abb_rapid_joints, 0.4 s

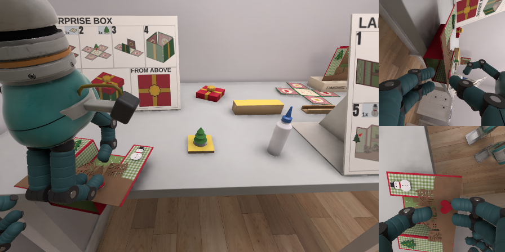R joints 123 20 -121 101 107 -44 -60, 385 21 74, 9 -3 -100, -87 48 -9, 24, tips 0 -21 129, 12 20 130, -12 20 130. L joints 1 26 -1 108 93 -64 109, 381 140 48, 36 -90 -26, 10 -25 96, 20, tips 0 19 146, 12 -18 146, -12 -18 147. Torso joints 484. Base. Head -24 34. Camera 189 -36 258, 76 -34 -56, -41 -91 0
T_ROB_R: MoveAbsJ [122.8,20.2,-120.6,101.2,106.8,-43.6,-59.7], vmax, fine, tool0;
T_ROB_R: g_MoveTo 23.7;
T_ROB_R: Set_thumb [0.0,-20.9,129.4];
T_ROB_R: Set_index [11.5,19.9,130.4];
T_ROB_R: Set_middle [-11.5,20.0,130.4];
T_ROB_L: MoveAbsJ [1.1,25.6,-0.5,108.2,93.4,-64.0,108.9], vmax, fine, tool0;
T_ROB_L: g_MoveTo 19.8;
T_ROB_L: Set_thumb [0.0,18.9,145.6];
T_ROB_L: Set_index [11.5,-18.0,146.3];
T_ROB_L: Set_middle [-11.5,-17.9,146.9];
Set_torso [483.9];
Set_base [0.0,0.0,0.0];
Set_head [-24.0,34.1];

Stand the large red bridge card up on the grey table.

T_ROB_R: MoveAbsJ [129.9,19.2,-125.1,108.9,98.2,-40.4,-54.1], vmax, fine, tool0;
T_ROB_R: g_MoveTo 23.8;
T_ROB_R: Set_thumb [0.0,-20.8,129.5];
T_ROB_R: Set_index [11.5,19.5,130.5];
T_ROB_R: Set_middle [-11.5,20.1,130.3];
T_ROB_L: MoveAbsJ [1.2,25.6,-0.5,108.3,93.3,-63.9,109.0], vmax, fine, tool0;
T_ROB_L: Set_thumb [0.0,19.1,145.6];
T_ROB_L: Set_index [11.5,-18.1,146.3];
T_ROB_L: Set_middle [-11.5,-18.0,146.9];
Set_base [-0.2,0.0,0.0];
